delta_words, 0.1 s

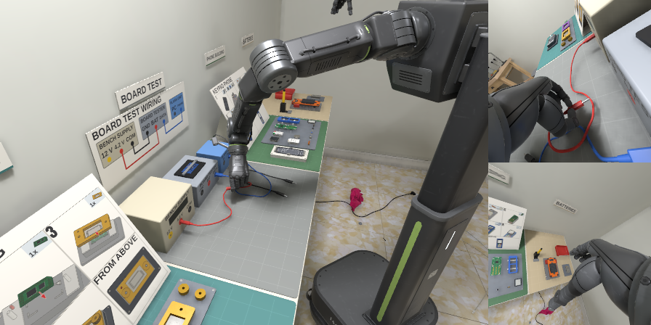R 407 77 1333, 0 100 0, -46 0 89, 81, tips 13 -10 103, 18 89 104, 3 89 105, -11 90 102, -24 88 86. L -38 555 744, -5 100 0, -5 0 100, 0, tips 15 -29 90, 16 -46 91, 6 -37 55, -8 -36 49, -19 -34 44. Base. Camera 596, 0 52 85, 100 1 0

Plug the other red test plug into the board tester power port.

L left 8 down 2 away 5 cw 9t501496498i500503498m500500500r500500499l500500500 B500500500
